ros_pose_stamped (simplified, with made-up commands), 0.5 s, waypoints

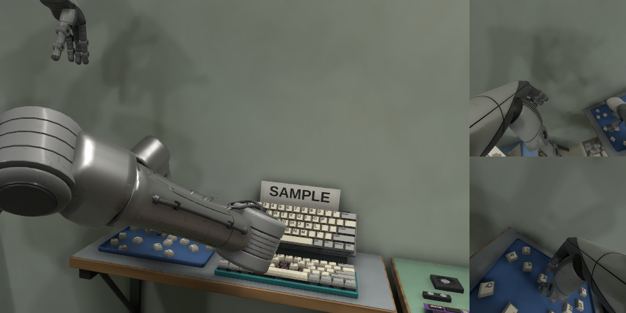R 656 -277 26, 0 0 -100, 96 -27 0, 10, tips 16 32 134, 16 69 135, 7 47 80, -11 43 71. L 584 -67 441, 0 0 -100, -100 0 0, 104, tips 9 10 133, 25 -112 135, 6 -113 135, -11 -113 131. Base. Camera -398 -496 407, 98 4 -17, 5 -100 6
right_pose: {position: {x: 0.6556, y: -0.2766, z: 0.0263}, orientation: {x: -0.798, y: -0.603, z: 0.001, w: 0.001}}
right_gripper: {position: 0.0096}
right_thumb: {thumb_x: 0.0156, thumb_y: 0.0322, thumb_z: 0.1339}
right_index: {index_x: 0.0164, index_y: 0.0688, index_z: 0.1350}
right_middle: {middle_x: 0.0069, middle_y: 0.0471, middle_z: 0.0801}
right_ring: {ring_x: -0.0108, ring_y: 0.0434, ring_z: 0.0708}
left_pose: {position: {x: 0.5840, y: -0.0672, z: 0.4414}, orientation: {x: 0.707, y: -0.707, z: -0.001, w: 0.000}}
left_gripper: {position: 0.1037}
left_thumb: {thumb_x: 0.0088, thumb_y: 0.0099, thumb_z: 0.1331}
left_index: {index_x: 0.0249, index_y: -0.1125, index_z: 0.1348}
left_middle: {middle_x: 0.0065, middle_y: -0.1126, middle_z: 0.1353}
left_ring: {ring_x: -0.0114, ring_y: -0.1132, ring_z: 0.1313}
base: {forward: 0.0000, left: 0.0000, turn_left: 0.000}

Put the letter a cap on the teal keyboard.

right_pose: {position: {x: 0.6556, y: -0.2766, z: 0.0203}, orientation: {x: -0.793, y: -0.609, z: 0.000, w: 0.003}}
right_gripper: {position: 0.0055}
right_thumb: {thumb_x: 0.0156, thumb_y: 0.0352, thumb_z: 0.1339}
right_index: {index_x: 0.0164, index_y: 0.0658, index_z: 0.1350}
right_middle: {middle_x: 0.0067, middle_y: 0.0472, middle_z: 0.0794}
right_ring: {ring_x: -0.0108, ring_y: 0.0434, ring_z: 0.0709}
left_pose: {position: {x: 0.5833, y: -0.0678, z: 0.4420}, orientation: {x: 0.707, y: -0.707, z: -0.001, w: 0.000}}
base: {forward: -0.0004, left: 0.0003, turn_left: 0.000}
